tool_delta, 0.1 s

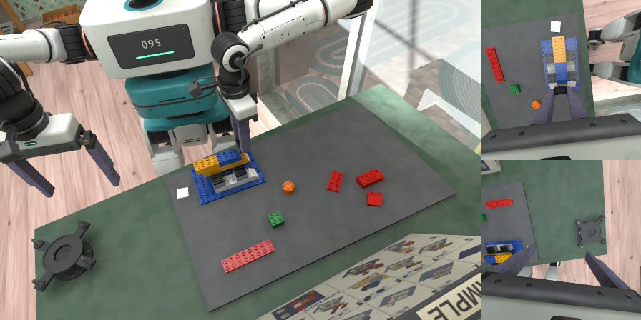R -379 481 356, 0 100 0, -99 0 -13, 128. L -56 584 535, -1 100 -1, -39 1 92, 30. Base. Camera 718, -8 77 63, 99 10 0

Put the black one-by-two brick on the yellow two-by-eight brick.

R500500501 L494505513499499506490 B500500500
